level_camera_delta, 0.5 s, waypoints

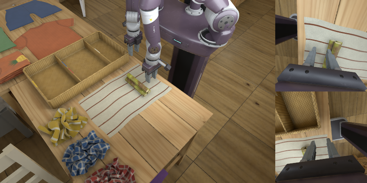R -27 718 846, -1 100 1, 72 0 69, 37. L 68 758 674, 0 100 0, -73 0 -68, 35. Base. Camera 831, 0 79 61, 100 1 0

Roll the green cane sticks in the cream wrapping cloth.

R537549479499500499496 L577521505500498500498
